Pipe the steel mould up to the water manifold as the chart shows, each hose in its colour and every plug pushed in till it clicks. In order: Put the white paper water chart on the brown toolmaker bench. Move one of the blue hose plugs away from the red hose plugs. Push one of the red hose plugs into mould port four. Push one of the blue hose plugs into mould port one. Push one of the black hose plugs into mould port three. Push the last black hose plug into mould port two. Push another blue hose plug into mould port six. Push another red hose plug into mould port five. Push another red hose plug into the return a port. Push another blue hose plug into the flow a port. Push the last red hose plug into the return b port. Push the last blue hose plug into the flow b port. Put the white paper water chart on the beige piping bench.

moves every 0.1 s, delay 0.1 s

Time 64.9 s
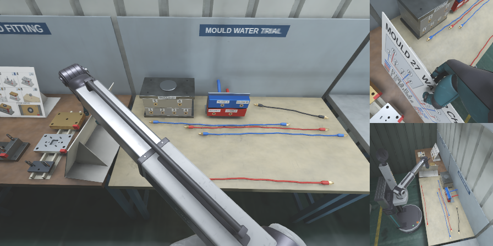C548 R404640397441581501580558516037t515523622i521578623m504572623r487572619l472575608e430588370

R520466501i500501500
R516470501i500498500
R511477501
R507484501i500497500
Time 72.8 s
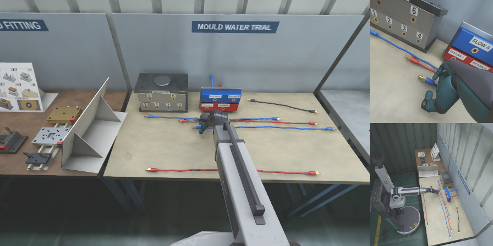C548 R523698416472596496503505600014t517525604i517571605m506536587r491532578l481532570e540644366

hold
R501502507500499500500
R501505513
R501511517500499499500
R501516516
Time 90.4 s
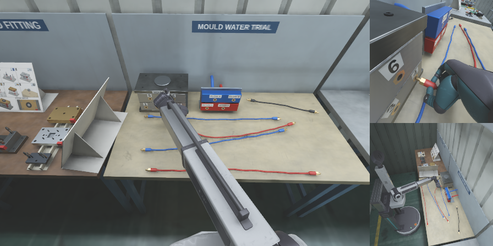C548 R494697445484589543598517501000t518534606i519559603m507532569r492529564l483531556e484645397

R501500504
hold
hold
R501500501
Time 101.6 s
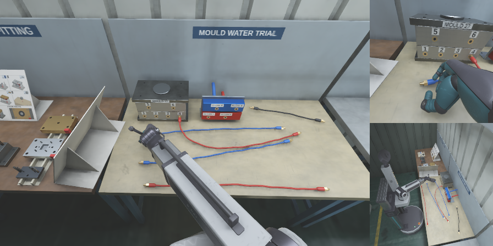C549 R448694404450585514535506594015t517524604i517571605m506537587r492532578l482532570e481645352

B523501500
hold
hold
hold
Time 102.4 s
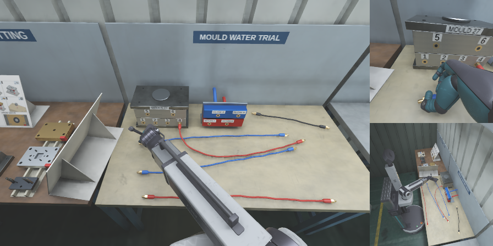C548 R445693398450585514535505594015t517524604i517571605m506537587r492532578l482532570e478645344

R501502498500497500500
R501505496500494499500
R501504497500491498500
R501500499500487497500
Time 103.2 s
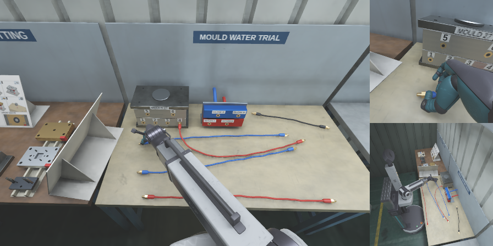C548 R446693395452588500509505599015t517524604i517571605m506537587r492532578l482532570e485644346

R505510498500494499500
R503509499
R501506500
hold
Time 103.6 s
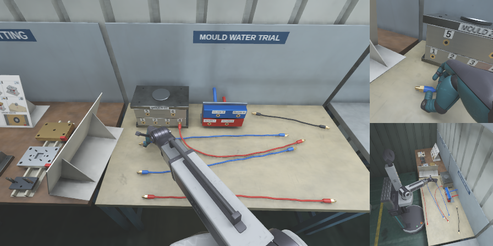C548 R448696393453588496502505600015t517524604i517571605m506537587r492532578l482532570e487646346

hold
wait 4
R501500502
hold
hold
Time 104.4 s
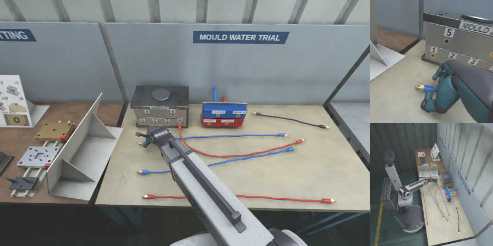C548 R448697394453588496502505600015t517524604i517571605m506537587r492532578l482532570e487647346

hold
R501500501500496500500
R501501502500492500500
R500502504500489500500
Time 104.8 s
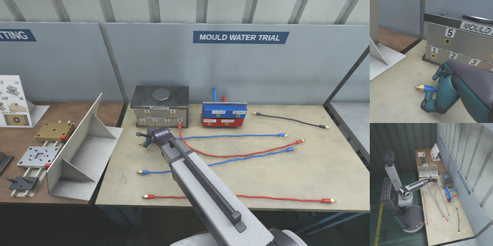C548 R448697394454588494497505600015t517524604i517571605m506537587r492532578l482532570e488647348

R500503504500487500500
R501508504500487500500
R501513503500490501500
R501517502499494501500
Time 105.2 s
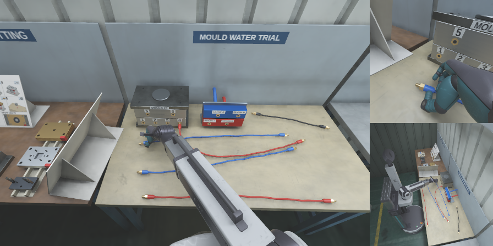C548 R447700395455588486480505598015t517524604i517571605m506537587r492532578l482532570e490650353

R501517501
R501513501500500500500
R501508501
hold
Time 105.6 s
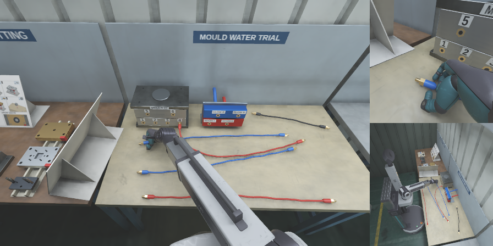C548 R447706395455588485478505597015t517524604i517570605m506537587r492532578l482532570e490654354

Ri500501501
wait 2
Rt500501500
R500500500t500505499i500496499m500499498r500499498l500500499
Rt501514496i502487495m500498496r500499496l501499497
Rt502522491i504479488m500498496r500499496l501499496
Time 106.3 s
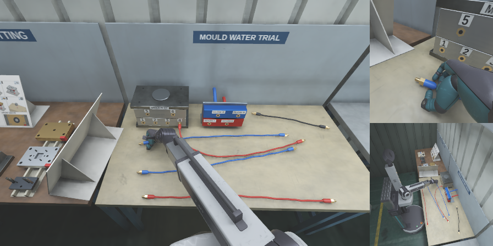C548 R447706395455588485478505597006t517530603i518565603m506536585r492531577l482532569e490654354

Rt503524488i505478486m500498496r500499496l502499496
Ri504482489m500498496r500499496l502500496
Rt503523486m500498496r500499496l502500496
Rt503524484i504482490m500499496r500499496l501499496
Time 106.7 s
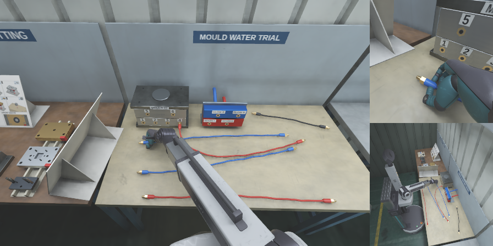C548 R447706395455588485478505597000t518534604i519560601m507533580r492530572l484531563e490654354

Rt503524483i504481489m500499496r500499496l500499496
Rt502524482i504481488m500499496r500499496
Ri504480486m500499496r500499496l500500498
Rm500499496r500499496l500501498
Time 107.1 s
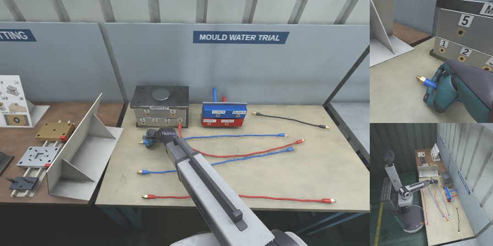C548 R447706395455588485478505597000t518535605i519560602m507532575r492528568l483530559e490654354

R501500501
R501495501500501500500t503523481i504480486m500500497r500500497
R500489501500504500500
R500486501499508500500
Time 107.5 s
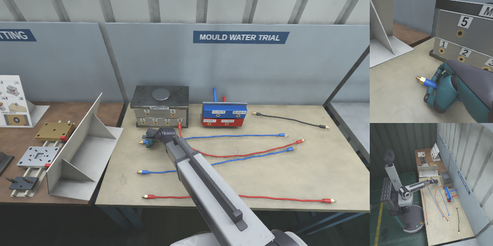C548 R447704395455588486480505598000t518535605i519560602m507532571r492528565l483531557e490652353

R500488502499511500500m500501498r500501498l501500500
R500493503499514500500
R499496502499515500500
R499498502499515500500
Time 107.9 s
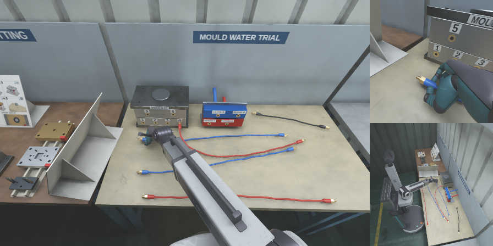C548 R447700396453588493499507600000t518535605i519560602m507532569r493529565l483531557e486649350

R499499502499515500500
R499500502499516500500
R499501502499516500500
R499501502499516500500
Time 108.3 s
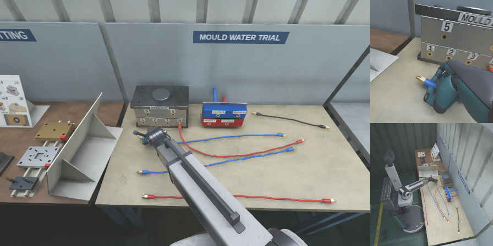C548 R446700397452588503521508597000t518536605i519560602m507532569r493529564l483531557e481649347

R499502503500516500500t502523480i504480487r499500498
R499502503500516500500
R499502503499516500500
R498501502499516500500
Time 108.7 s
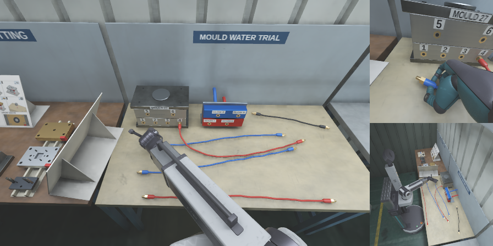C548 R446701398454588513543509590000t518536605i519561603m507532569r492528564l483531556e474649345

R498501502499516500500
R498502502499517500500
R498502502499517501500
R498501503499516501500
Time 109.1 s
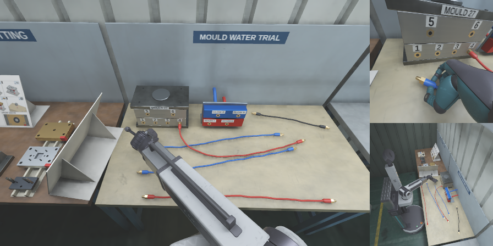C548 R444701399458588523563510577000t518536605i519561603m507532569r492528564l483531556e466650345

R498501503499516500500
R498500502499516500500
R498500502499516501500
R498499502499515501500
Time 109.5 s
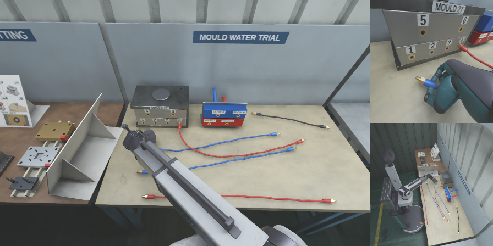C548 R444701400463587531579512561000t518536605i519561603m507532569r492528564l483531556e459650346

R498498503499515501500
R498498503499514501500
R498498502499514501500
R498497502499514501500
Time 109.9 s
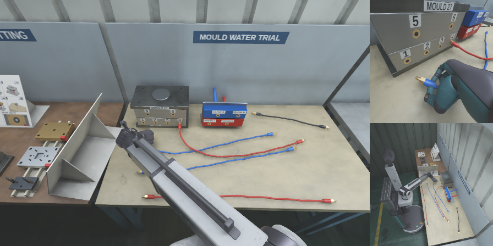C548 R443701401469587538589513543000t518536605i519561603m507532569r492528564l483531556e452649349

R498497503499514501500t503523478
R498497503499513500500
R498496503499513500500
R498496504499513501500
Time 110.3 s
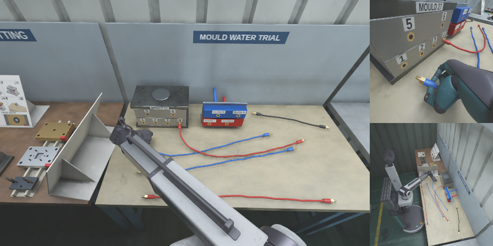C548 R442699402476587542596514525000t518536605i519561604m507532569r492528564l483531556e445648353

R498496505500513501500
R498496505500512501500
R498496506500511501500
R498497507499510501500
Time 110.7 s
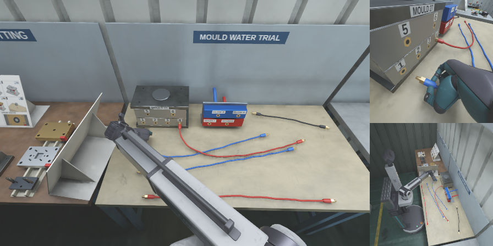C548 R441698404482587546598516508000t518536605i519561604m507532569r492528564l483531556e440646357

R499499508499508501500
R500500509500506501500
R500501509
R500501506500502500500
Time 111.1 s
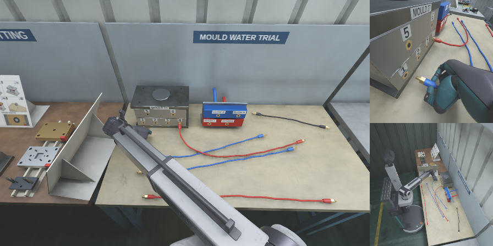C548 R440698407485587547599517499000t518536605i519561604m507532569r492528564l483531556e437646362

hold
hold
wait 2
R500496503498497500500
R498493505496495500500
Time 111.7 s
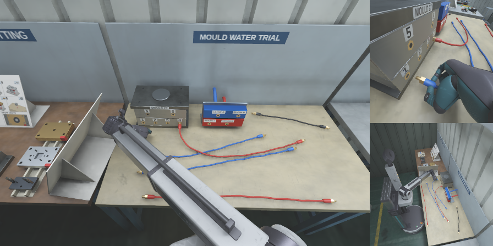C548 R440698408486587547599517498000t518536605i519561604m507532569r492528564l483531556e437646363

R498493508497496500500
R499496509498498500500
R500499507
hold
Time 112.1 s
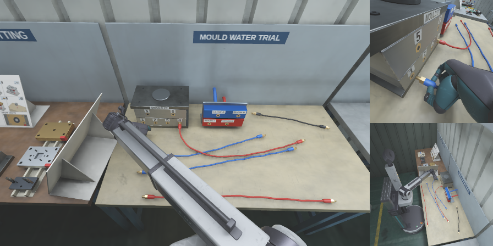C548 R439696410484589543599517503000t518536605i519561604m507532569r492528564l483531556e437644367

hold
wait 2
R501499502
R501499504
R501499504
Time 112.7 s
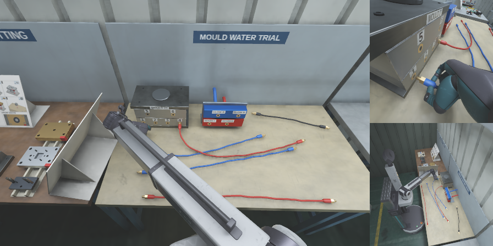C548 R439696411484589543599517503000t518536605i519561604m507532569r492528564l483531556e437644367

R501500504
R501500504
R501499505i504479487
R501499504
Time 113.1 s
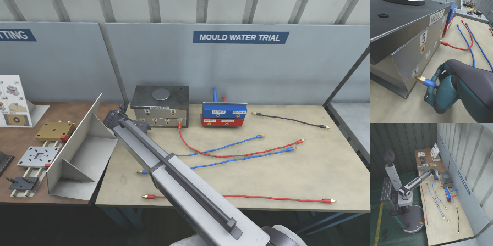C548 R439696413484589543599517503000t518536605i519561604m507532569r492528564l483531556e437644369

hold
hold
R501500503
R501500505
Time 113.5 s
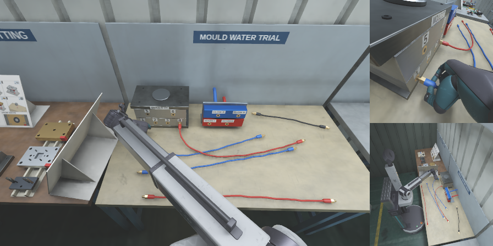C548 R439695413484589543599517503000t518536604i518562605m507532569r492528564l483531556e437644369

R501500507
R501500508
R501500509
R501500508
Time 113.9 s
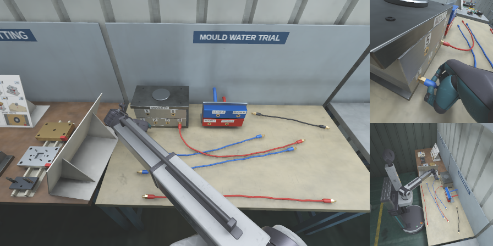C548 R439695415484589543599517503000t517537604i518562605m507532569r492528564l483531556e437644371

R501500509
R501501511
R501501512499500501500t505521483i506477482
R501501512
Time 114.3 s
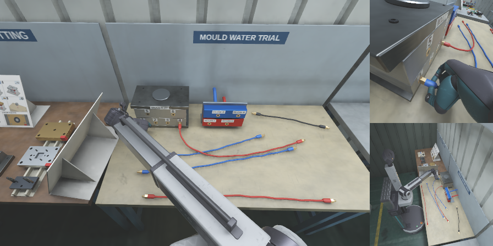C548 R440695417484589543599517503000t516537604i518562605m507532569r492528564l483531556e437644373

R501500509
hold
hold
R500500505
R500500502
